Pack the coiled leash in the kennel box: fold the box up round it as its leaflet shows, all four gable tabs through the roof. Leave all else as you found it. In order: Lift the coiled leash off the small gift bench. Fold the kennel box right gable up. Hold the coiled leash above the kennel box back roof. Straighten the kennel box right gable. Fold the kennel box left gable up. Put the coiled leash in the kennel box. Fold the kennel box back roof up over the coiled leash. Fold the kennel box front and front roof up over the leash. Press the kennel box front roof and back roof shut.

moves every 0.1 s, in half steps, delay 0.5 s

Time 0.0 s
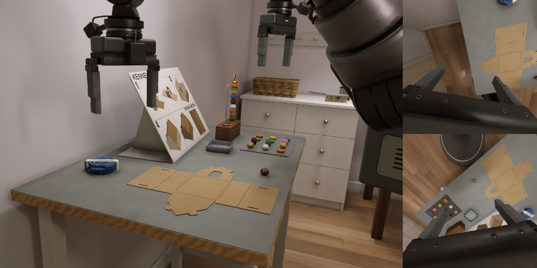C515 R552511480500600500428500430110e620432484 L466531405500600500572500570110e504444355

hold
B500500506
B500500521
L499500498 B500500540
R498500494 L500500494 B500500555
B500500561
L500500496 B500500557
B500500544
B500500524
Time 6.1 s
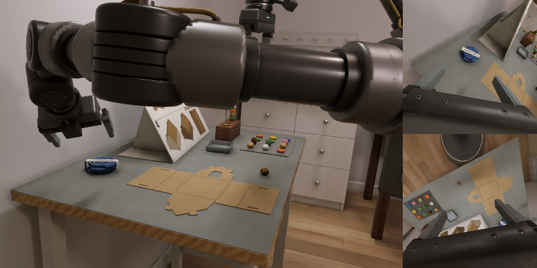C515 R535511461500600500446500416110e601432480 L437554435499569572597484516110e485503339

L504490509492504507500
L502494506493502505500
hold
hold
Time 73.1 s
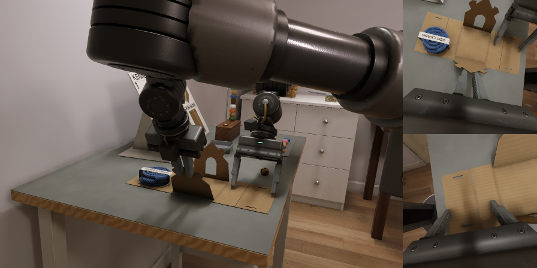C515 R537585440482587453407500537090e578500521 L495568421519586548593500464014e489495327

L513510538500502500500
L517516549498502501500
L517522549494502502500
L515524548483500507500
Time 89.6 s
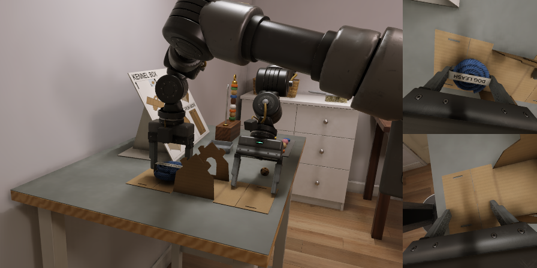C515 R537585440482586453407500537090e578500521 L486580454500600500593500463087e499490397

L540502482
L535504484
L529504486
L522512491
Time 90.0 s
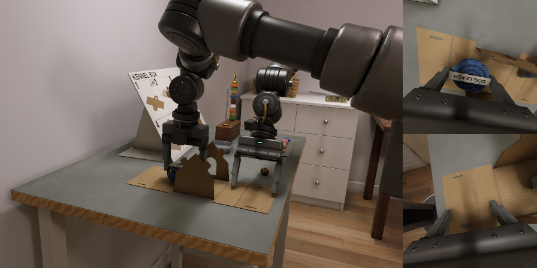C515 R537585440482586453407500537090e578500521 L495580450499600500593501462087e497488393

L517518493
L507518497
L501512497
L497506499
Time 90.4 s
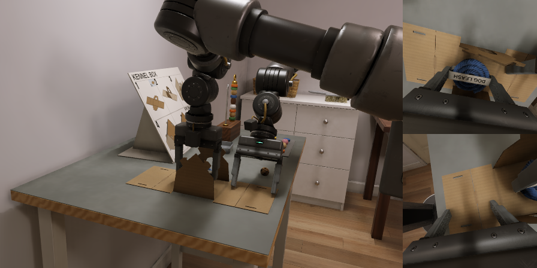C515 R537585440482586453407500537090e578500521 L502580447500600500593500463087e496488391

hold
hold
L498502501
L498502501500500500514
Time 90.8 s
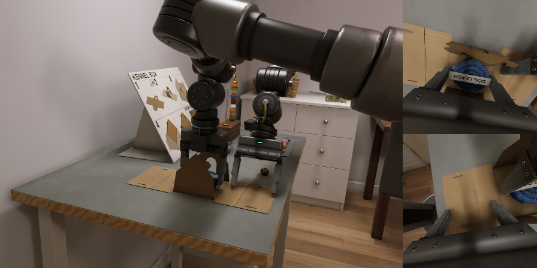C515 R537585440482586453407500537090e578500521 L505583446500600500593500462087e496490391

L498502501500500500511
hold
hold
hold
hold
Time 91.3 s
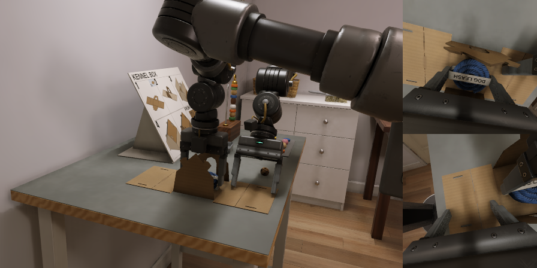C515 R537585440482586453407500537090e578500521 L505583446500600500593500462087e495490390

L497490499
L495476498
L492462497
L490456495500500500462
L486456491
L480458487500500500460e503466481
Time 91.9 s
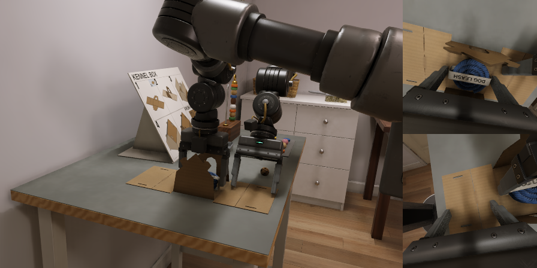C515 R537585440482586453407500537090e578500521 L505583446500600500593500462098e495490390

L476466482499500498460e502468478
L475472480499500498460e499476477
L477482481500500500460
L478488483500500500469
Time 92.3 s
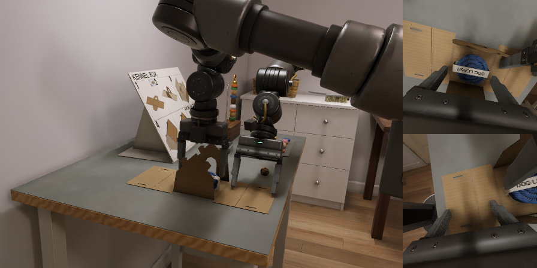C515 R537585440482586453407500537090e578500521 L504574445500600500593501462088e496484388

L483494483
L486498486
L491502488
L492502490
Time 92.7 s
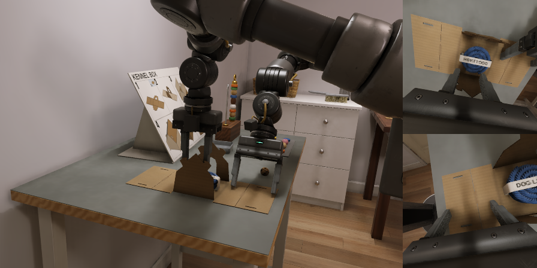C515 R537585440482586453407500537090e578500521 L500568441500600500593500462038e496480384

L493502492
L493502494
L494502496
L497502497
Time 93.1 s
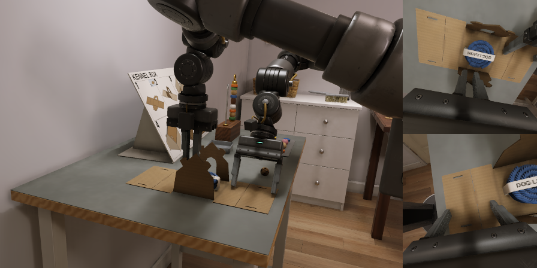C515 R537585440482586453407500537090e578500521 L497567438500600500593500462014e495479380

hold
hold
hold
hold
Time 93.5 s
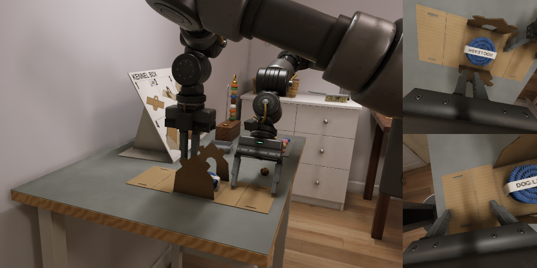C515 R537585440482586453407500537090e578500521 L496567437500600500593500462014e494479379

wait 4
R498508501502500499500 L498502505
R498498501 L496502512500500500518
R499492503500502500500 L485502527
R501486504496502501500 L474502543500500500533
R504484511491500506500 L466502544
R507488517488500507500 L463506538500500500523
R508494520485500506500 L459510531
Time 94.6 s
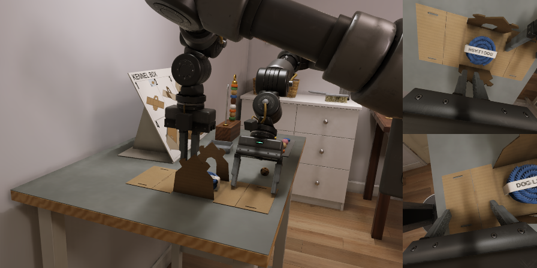C515 R537585440482587453407500537090e578500521 L496567437500600500593500463014e494479378

R508500520483500507500 L453512529500500500520
R507504519483500507500 L451514528
R507508519485500506500e538530537 L452518525499500498520
R507508512489500504500e527520526 L457522521
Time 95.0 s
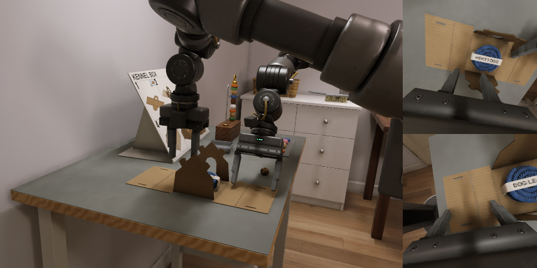C515 R537583440480585452407500537090e580499523 L492568443500600500593500463047e496480385

R505510507493500503500 L462524517500500500505
R503508501 L471528514
R501512502 L477532511500500500500
R501510502 L480536510
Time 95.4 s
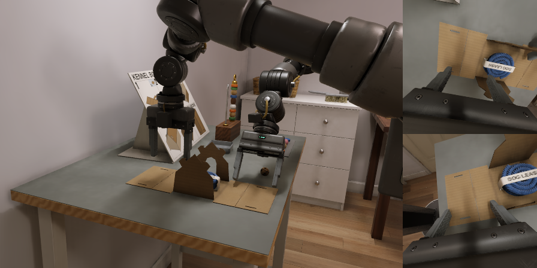C515 R538582444476579443407499538090e588505532 L483570449501600500593499463081e498483392

R501512502 L484538508
R499512503500500500500 L487540505
R499514503 L490536502500500500500
L492524501
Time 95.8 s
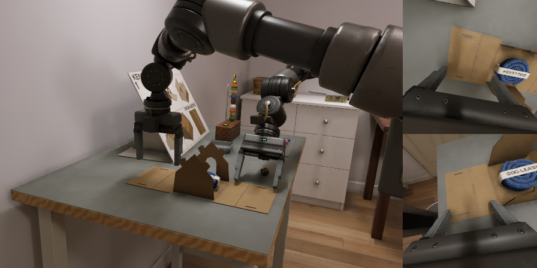C515 R539584446475575439407499538090e592508535 L475574453502600499593498463100e501488399

hold
hold
L500502500
hold
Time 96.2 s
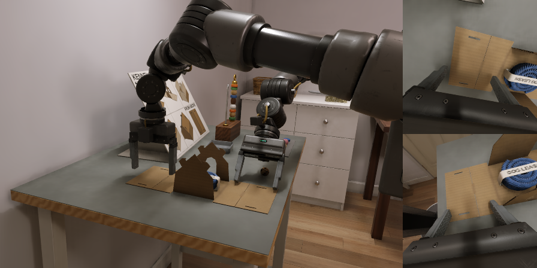C515 R539585446475574438407500538090e592509535 L472581455502600499593498462100e502495404

L500504500
L500508500
L500510500
L498510501
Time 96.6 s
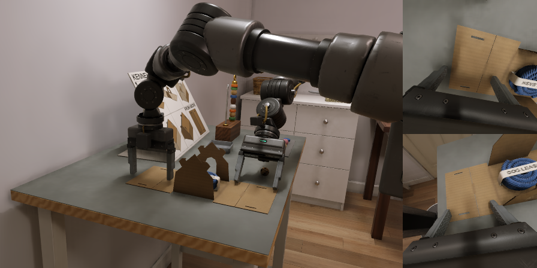C515 R539585446475574437407500538090e593510536 L471584455502600499593497462100e502497404

L500508500
L503506501
hold
L502502499
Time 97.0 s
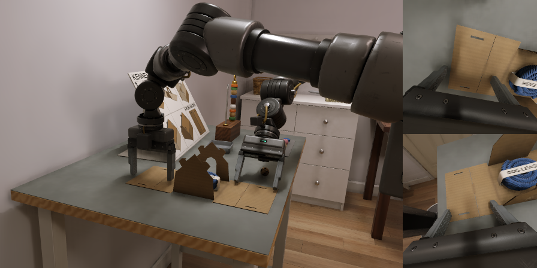C515 R539585446475574437407500538090e593510536 L472585455502600499593498462100e502498404

L504500499
hold
L502502499
hold
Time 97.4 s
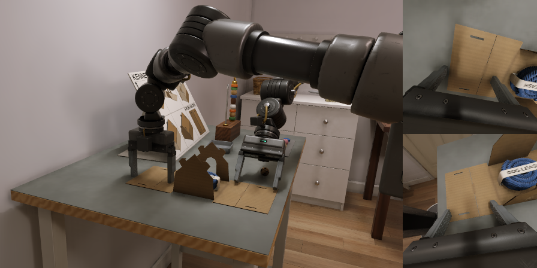C515 R539585446475574437407500538090e593510536 L472586455502600499593498462100e501498404

hold
hold
hold
hold
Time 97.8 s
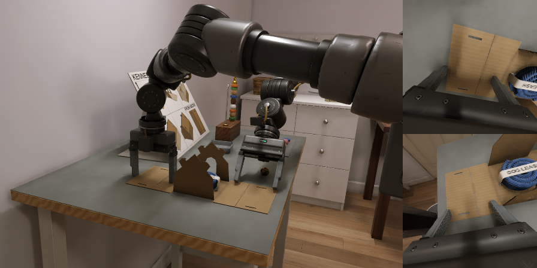C515 R539585446475574437407500538090e593510536 L473586454502600499593498462100e501498403

L500504500
hold
L502504499
hold
L503502497
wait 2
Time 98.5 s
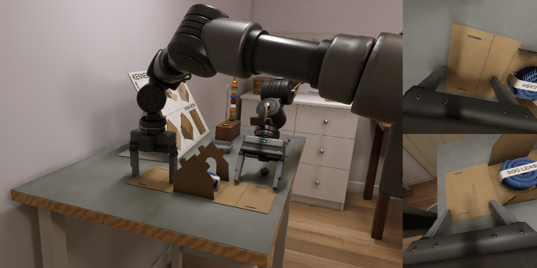C515 R539585446475574437407500538090e593510536 L473586454502600499593498463100e501498403

hold
L501502502
L499504503
hold
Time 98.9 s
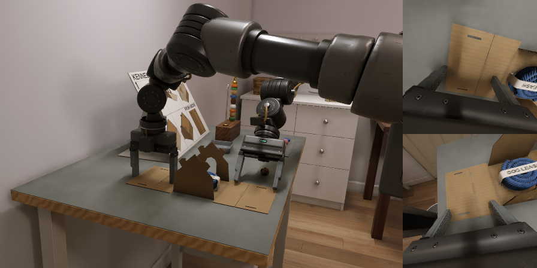C515 R539585446475574437407500537090e593510536 L473586454502600499593498463101e500498403

L501506502499500498500
hold
L502504499
hold
hold
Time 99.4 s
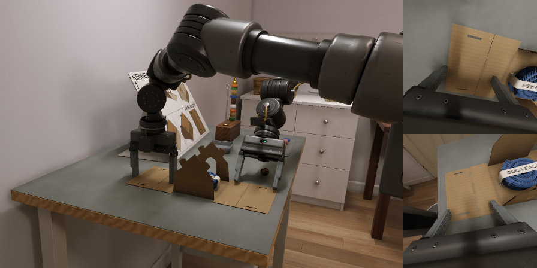C515 R539585446475574437407500537090e593510536 L473586454502600499593498463100e501498403

L504504499
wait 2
L503498501
L503490501
L504480500498500494500
L506472500497500493500e510480509
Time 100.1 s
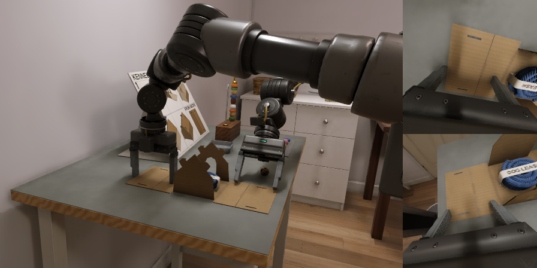C515 R539585446475574437407500537090e593510536 L473586454502600499593498463101e500498402

L508470499496500491500e513476512
L510468498496500491500e514478514
L514468497496500489500
L516468496496500489500
L519470495496502489500
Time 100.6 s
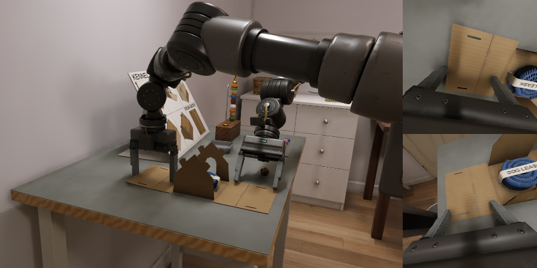C515 R539585446475574437407500537090e593510536 L473584454503600499593497463101e501497403

L517474495496500489500
L517476493496500491500
L515482494
L510490494
